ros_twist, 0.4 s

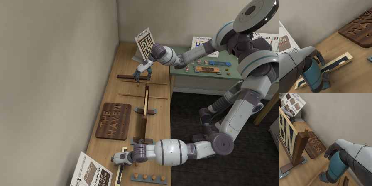R 719 -87 995, 0 -1 -100, 97 25 0, 60, tips 21 18 153, 29 98 154, 6 98 154. L 902 473 763, 1 0 -100, -99 16 -1, 12, tips 25 -35 132, 28 -80 135, 8 -54 84. Base. Camera 859 1012 1994, -7 -69 -72, -100 8 2

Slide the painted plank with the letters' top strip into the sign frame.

right_twist: {linear: {x: 0.000, y: 0.000, z: 0.000}, angular: {x: 0.00, y: 0.00, z: 0.00}}
right_gripper: {position: 0.061}
right_thumb: {thumb_x: 0.000, thumb_y: 0.000, thumb_z: 0.000}
right_index: {index_x: 0.000, index_y: 0.000, index_z: 0.000}
right_middle: {middle_x: 0.000, middle_y: 0.000, middle_z: 0.000}
left_twist: {linear: {x: 0.000, y: 0.001, z: 0.057}, angular: {x: 0.00, y: 0.00, z: 0.00}}
left_gripper: {position: 0.000}
left_thumb: {thumb_x: 0.000, thumb_y: 0.000, thumb_z: 0.000}
left_index: {index_x: 0.000, index_y: 0.000, index_z: 0.000}
left_middle: {middle_x: 0.000, middle_y: 0.000, middle_z: -0.006}
cmd_vel: {linear: {x: 0.000, y: 0.000}, angular: {z: 0.000}}
